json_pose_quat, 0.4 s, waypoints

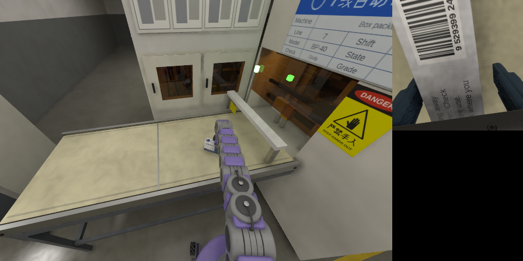R 771 1 49, 5 -2 -100, -94 33 -5, 94. Base. Head 3 42. Camera 59 145 881, 74 4 -68, 5 -100 0
{"arm": {"position": [0.771, 0.001, 0.049], "rotation": [0.017, -0.578, 0.816, -0.021], "gripper": 0.094}, "base": [0.000, 0.000, 0.000], "head": [0.051, 0.740]}

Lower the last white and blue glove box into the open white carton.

{"arm": {"position": [0.772, 0.001, 0.049], "rotation": [0.015, -0.578, 0.816, -0.021], "gripper": 0.043}, "head": [0.052, 0.739]}
